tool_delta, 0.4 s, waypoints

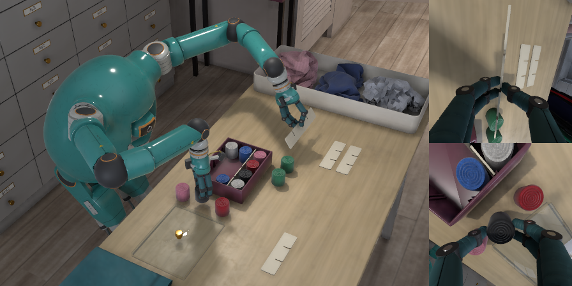R -71 1190 1283, 1 100 -1, 36 -2 -93, 39, tips 0 -29 145, 12 27 147, -12 27 147. L 281 1165 1597, 41 88 -22, 77 -47 -43, 0, tips 0 8 145, 12 -6 147, -12 -7 146. Base. Camera 1262, -1 62 79, 100 2 0

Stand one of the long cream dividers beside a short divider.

R500499526500500500485t500513497i500491498m500489497 L499547572468499500500t500488495i500510496m500508497 B500500500
